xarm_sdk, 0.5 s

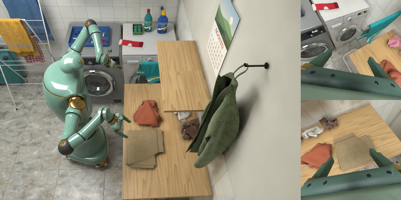R 374 -445 1111, 62 -25 -75, -37 -93 0, 110. L 410 157 1136, 53 37 -77, 57 -82 0, 110. Base. Camera 271 -1214 2450, 19 57 -80, 96 -27 3
right.set_servo_cartesian([374.4, -445.3, 1111.1, 179.7, -41.8, -21.8])
right.set_gripper_position(850)
left.set_servo_cartesian([410.4, 156.9, 1135.8, 179.9, -40.0, 35.2])
left.set_gripper_position(850)
base.move(0.0, 0.0, 0.0)

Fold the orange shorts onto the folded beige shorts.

right.set_servo_cartesian([373.4, -445.7, 1111.7, 179.7, -41.8, -21.7])
left.set_servo_cartesian([409.7, 157.1, 1136.1, 179.9, -40.0, 35.2])
base.move(19.5, -25.8, -11.7)
